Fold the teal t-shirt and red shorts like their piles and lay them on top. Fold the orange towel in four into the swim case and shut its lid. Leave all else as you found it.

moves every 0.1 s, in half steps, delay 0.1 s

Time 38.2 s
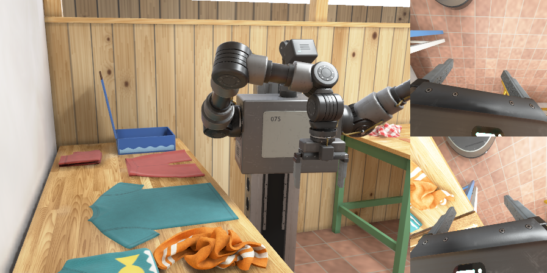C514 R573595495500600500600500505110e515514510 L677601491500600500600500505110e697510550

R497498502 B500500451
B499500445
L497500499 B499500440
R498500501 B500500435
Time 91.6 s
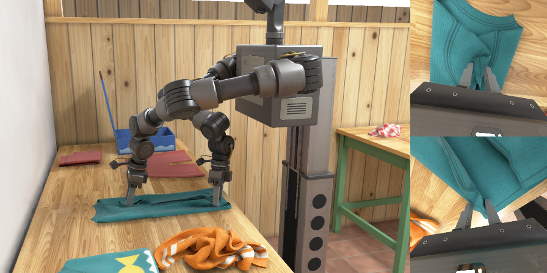C514 R509642574494599487532514593030e465555616 L427640574474596503475490596026e480541534

R509506525501502502490 L491500527504500502500
R510504522500504500500e499496498 L492500524504500502500
R511504524500504500509e498492497 L491502523504502502500
R511502524 L491500523504502502500
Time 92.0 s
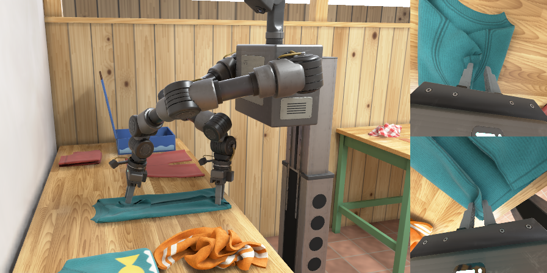C514 R511643579494599487535514593018e465555615 L426641579473596505475488596026e480542537

R511502524500502500508 L493500522506500501500
R511502524 L494500523506500501500
R511502524500502500500 L492500524504500502500
R511502524500502500500 L492500524504500502500
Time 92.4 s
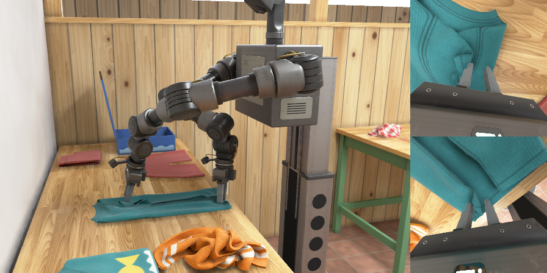C514 R513644584493599487536514592027e465556616 L424641584472596509476484596026e480543540

R513500523500504500500 L492498524504500502503
R513500523503504501503e503496491 L491498523505502504500
R510500522501502502497e506490487 L492500524505502504500
R511500524500502500500e503494493 L491500523506500501496
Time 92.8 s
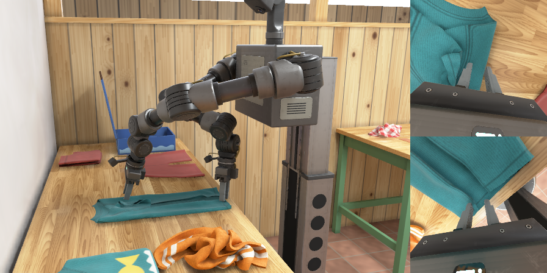C514 R515644589493599488538514591030e466555615 L422641589470595512477481595029e481544543

R509500525500504500500 L492498524506500501500
R506498524 L495494522504500502500
R504496524500502500500 L498488518504500502505
R503490522500502500500e498488494 L500480514504500502500
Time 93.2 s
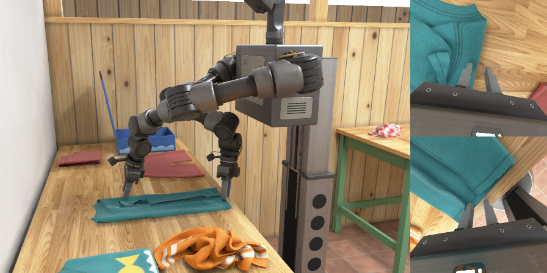C514 R517644594492599488540514591024e466556615 L421640594469594515477477595029e481544545

R500484519e498476487 L502478511504502502500
R499480517503502501500e500474486 L504476507504502502500
R500482514503502501503e499482491 L503476505504500502500
R499490510500502500500e499490496 L502486503
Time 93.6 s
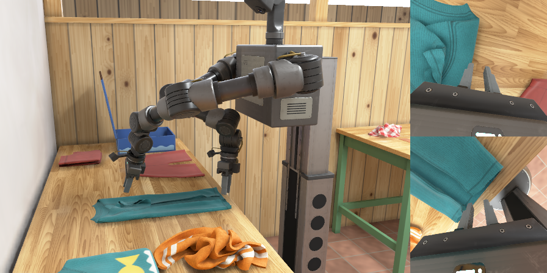C514 R517641598492599488541514590024e466552613 L421636596468593518478475594024e480542543

R501496504500502500495e499496498
L500500500
R500500500500500500500
hold
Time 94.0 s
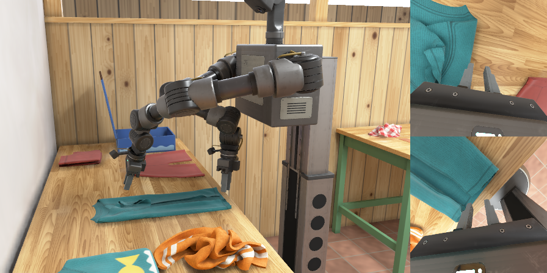C514 R517640599492599489542514590022e466551612 L421634596467593518478474594024e480541542

hold
hold
R499498503502506499500 L504498488497500499503
R497494507501514497506 L505498475496500498497
R496494508501518497500 L506498462493500497500
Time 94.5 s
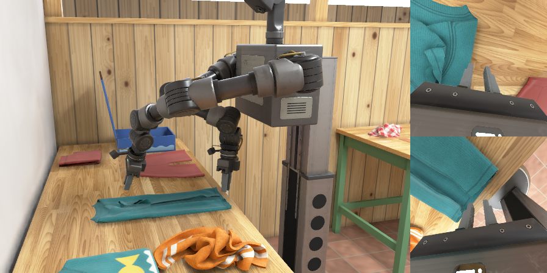C514 R517640599492599489543513589022e466551612 L422634595467593518478474594024e480541541

R497494509501518497500 L507498457493498497491
R495494511502518496500e491480501 L507498452493498497500e497482473
R493492512501520494500e492468498 L509500448492498496500
R492492513501520497500e487472499 L510500443491500497500
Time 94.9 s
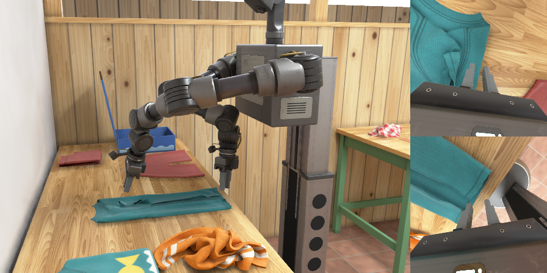C514 R516638602493599491556511582028e464547613 L423634585469594513477480595018e480537535

R491492515502520496500e488484510 L510500443492500498495
R491494515502522496505e484490515 L512502442492498498500
R488494515502522496503 L513506444492498496500
R485496514502522496500 L511508445492500496500
